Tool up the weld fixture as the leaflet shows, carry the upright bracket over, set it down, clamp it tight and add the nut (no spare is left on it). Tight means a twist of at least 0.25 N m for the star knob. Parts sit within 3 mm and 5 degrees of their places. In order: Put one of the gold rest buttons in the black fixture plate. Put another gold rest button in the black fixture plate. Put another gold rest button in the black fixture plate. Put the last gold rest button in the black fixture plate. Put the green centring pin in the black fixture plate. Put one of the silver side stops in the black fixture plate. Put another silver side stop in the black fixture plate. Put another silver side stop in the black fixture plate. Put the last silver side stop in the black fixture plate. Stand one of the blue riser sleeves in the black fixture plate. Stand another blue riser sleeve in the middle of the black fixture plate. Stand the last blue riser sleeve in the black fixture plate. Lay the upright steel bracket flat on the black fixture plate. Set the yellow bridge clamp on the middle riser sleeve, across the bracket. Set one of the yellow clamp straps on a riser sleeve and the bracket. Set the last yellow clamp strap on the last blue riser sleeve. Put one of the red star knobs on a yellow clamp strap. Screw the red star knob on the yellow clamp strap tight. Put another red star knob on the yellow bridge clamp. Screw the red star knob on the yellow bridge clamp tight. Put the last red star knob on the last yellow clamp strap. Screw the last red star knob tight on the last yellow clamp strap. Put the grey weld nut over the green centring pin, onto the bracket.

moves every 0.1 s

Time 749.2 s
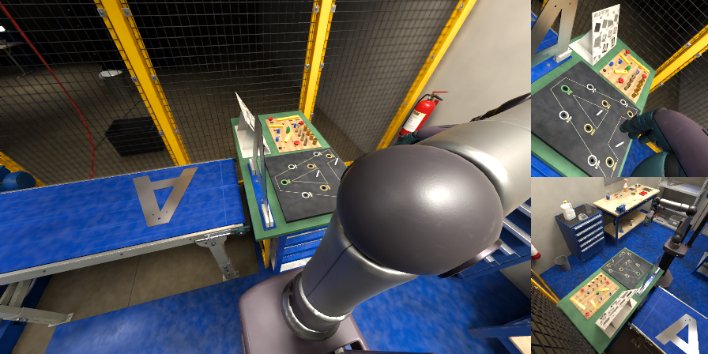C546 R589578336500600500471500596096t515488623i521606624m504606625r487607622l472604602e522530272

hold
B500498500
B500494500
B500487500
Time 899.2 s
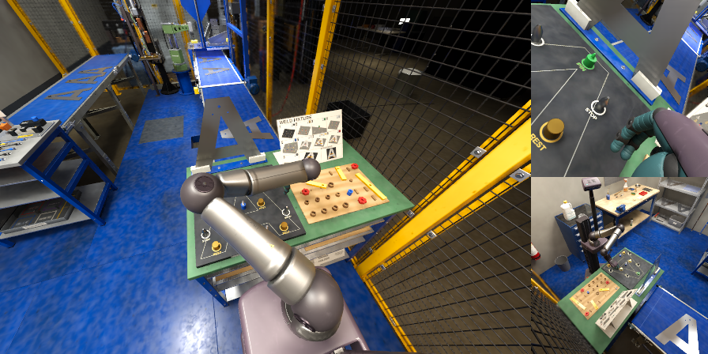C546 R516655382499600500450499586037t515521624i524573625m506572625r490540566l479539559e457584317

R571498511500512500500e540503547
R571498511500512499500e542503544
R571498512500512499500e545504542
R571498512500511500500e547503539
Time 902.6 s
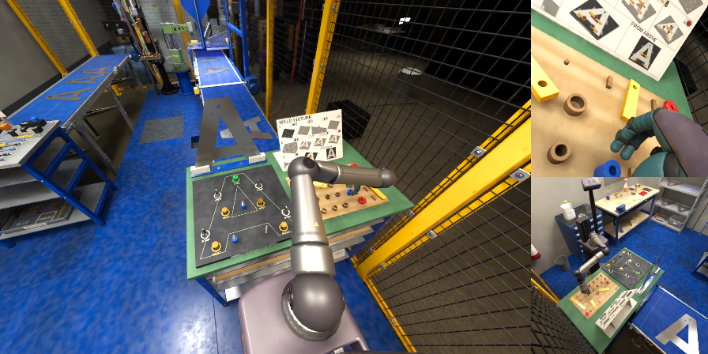C546 R605679397500600500499500600037t515521624i524573625m506572625r490540566l479539559e525605357

R500510499
hold
Rt500505500i500495500m500494500
Rt500511500i500489500m500488500
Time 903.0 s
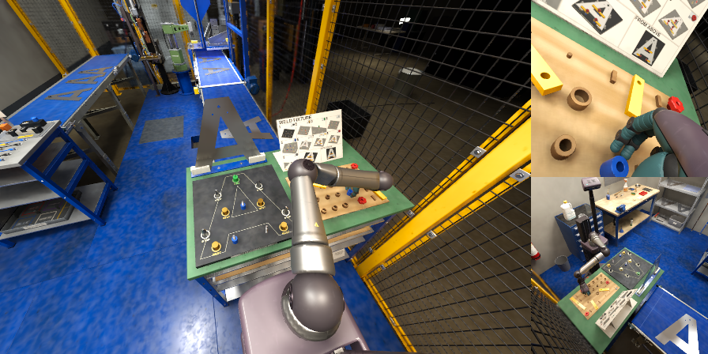C546 R605681397500600500500500600035t515522624i524572625m506571625r490540566l479539559e525607357

Rt500511500i500489500m500488500
Rt500509500i500496500m500495500
Rt500497500i500495500m500500499
Rt501509497i499496499m500494497r500500499
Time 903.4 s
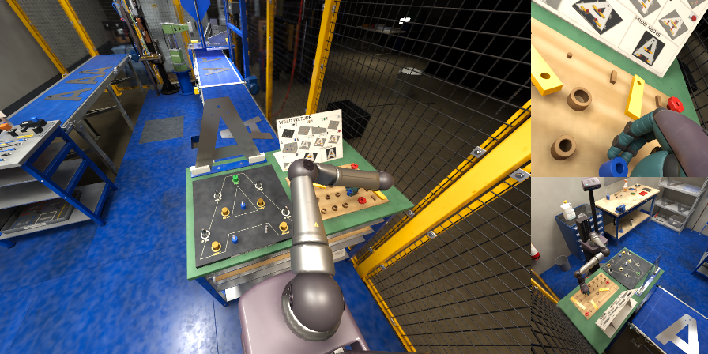C546 R605681398500600500500500600019t515529625i524563625m506563626r490540566l479539559e525607357

Rt502521493i498490497m499488495r500500497l500501498
Rt503527490i498490496m499487495l501500497
Rt502521493i499492497m500489496r500500497l501500497
Ri499491497m500488496r500500497l501501498
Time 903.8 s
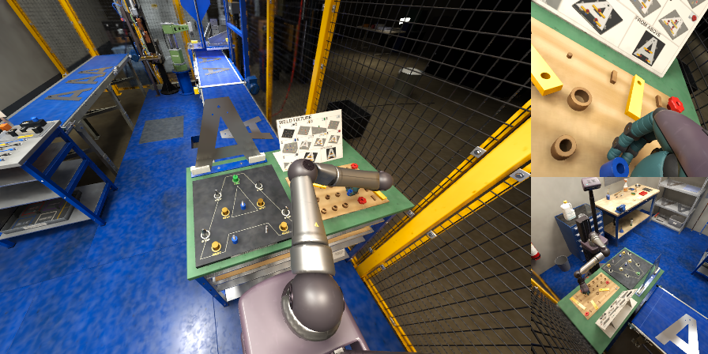C546 R605681397500600500500500600016t515531624i523561625m506562625r490540563l479539556e525607357

Rm500488495r500500497l500500498
Rr500500497l500500498
hold
Rr500501497l500501498
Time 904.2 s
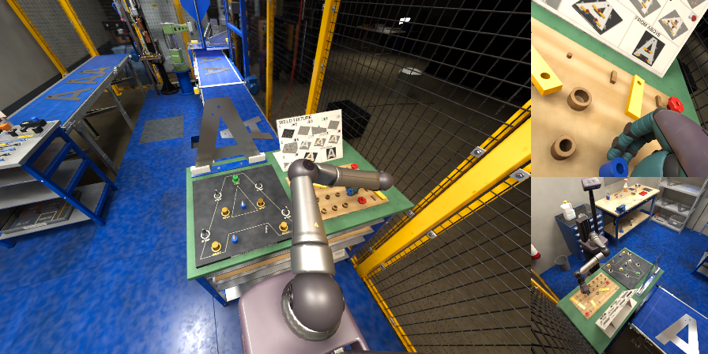C546 R605681398500600500500500600016t515531624i524561625m507562626r490540559l479539554e525607357

hold
R500493499
R500483499r499501499l500501499
R500467499
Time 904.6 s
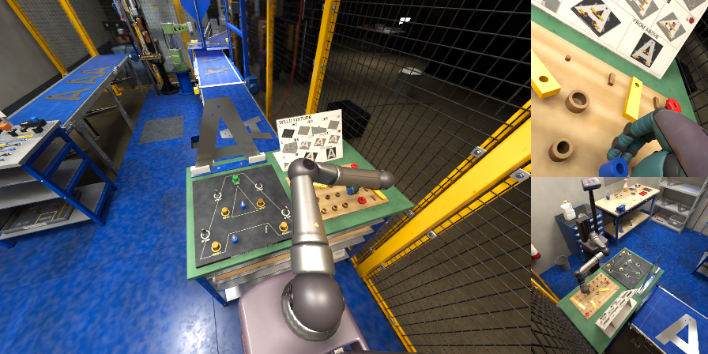C546 R605679398500600500500500600016t515531624i524561625m507562626r490541557l478541552e525606357

R499452499
R494442496500498500500r500501499l500501499e491471494
R483440490500495500500e484469493
R469449483500490500500e475471492
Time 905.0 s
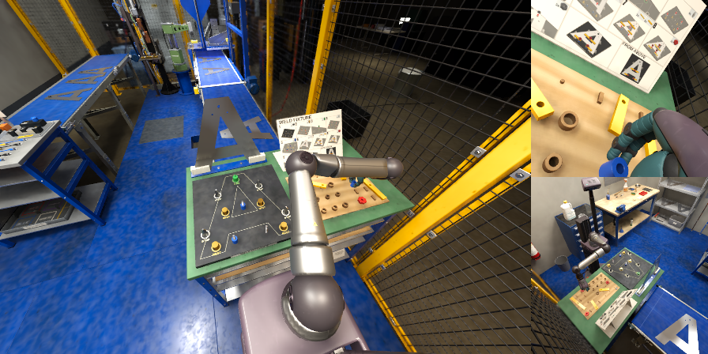C546 R602661396500600500496500600016t515531624i524561625m507562626r490542556l478542551e522597355

R454466475500486500500t502522492m499487494e466474491
R443482470500482501500t502525491i498489496m499486494r500501500e460481491
R437492467499481501500t502528489i498488495m499485493e457483489
R435496466499480501500t503529488i498487495m499484492e456485487
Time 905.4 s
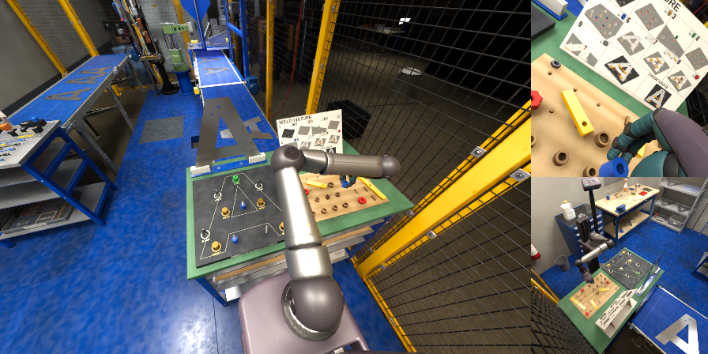C546 R584654387500600500478500597015t515531624i524560625m506562625r490543556l478542551e510589352

R435498466499479500500e456486485
R435499466500479500500t503529488e456487483
R435499466500479501500e455490482
R435499466500479501500t500526489i499495498m499480491
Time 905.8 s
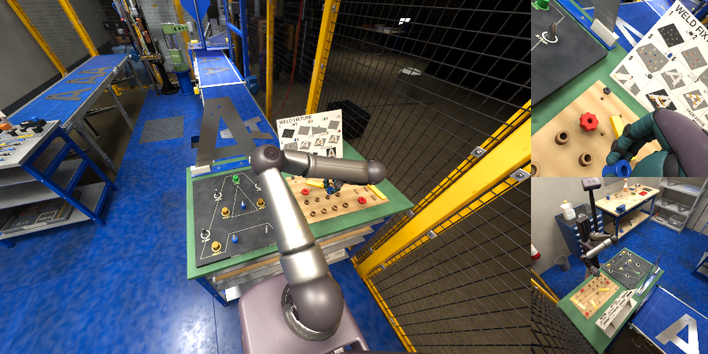C546 R563654377500600500456500590010t517534623i523555623m506563626r490543556l478542551e496585347

R435499466499479501500
R435499465499479500500e453491472
R435499466499479500500t499524490i499496498e456482465
R435500465500480500500e460475458
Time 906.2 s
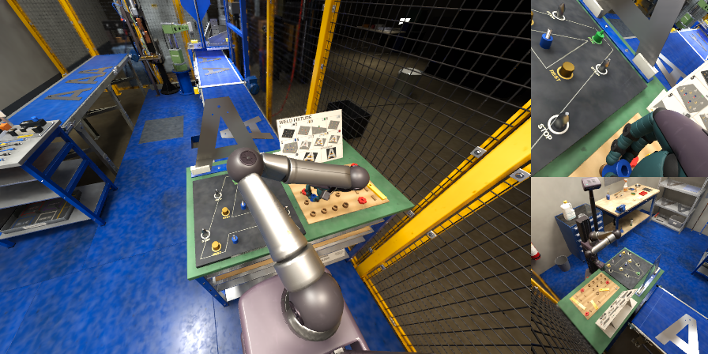C546 R542653366501600500437500577010t517534623i524555623m504563626r490543556l478542551e481581338

R435500466500479501500t499522491i499497499m501480490e460476455
R435500465499479501500e459483453
R436499466499479501500e458491452
R436498466499480501500t498521491m499481490e458494447
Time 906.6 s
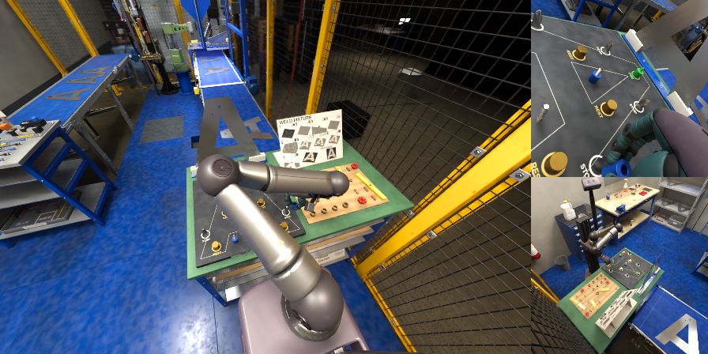C546 R521653355500600500420500560011t517534623i524556623m506564626r490543556l478542551e467574323

R437499466500480500500m499482491e460496442
R439502467500480500500t497521492i499497499m500480490e463498441
R442509469500481500500e468502444
R453517474499485501500t497522491i499496499e476507459
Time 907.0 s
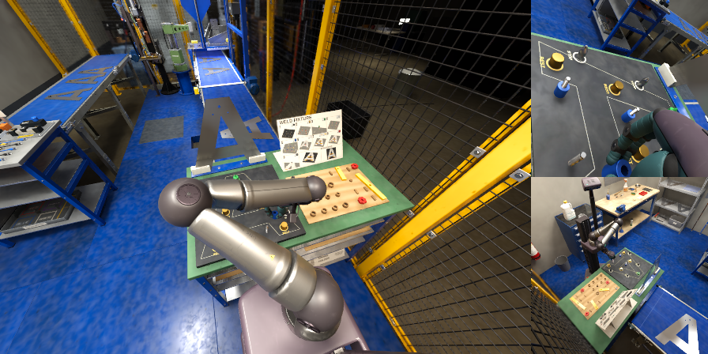C546 R501655345501600500409501542012t515533624i523555623m508564626r490543556l478542551e455574304

R470525483499490501500i499498499m498482491
R486524491
R496516496t501521492i499500500m498482492
Rm498479490
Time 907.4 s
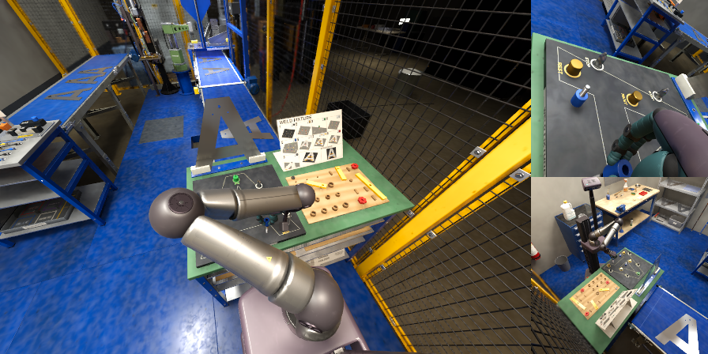C546 R495662342500600499407500536012t513534623i523556623m507565626r490543556l478542551e451577299

Rt502522492i500498500
R501500499
Ri500497499m501479489
hold
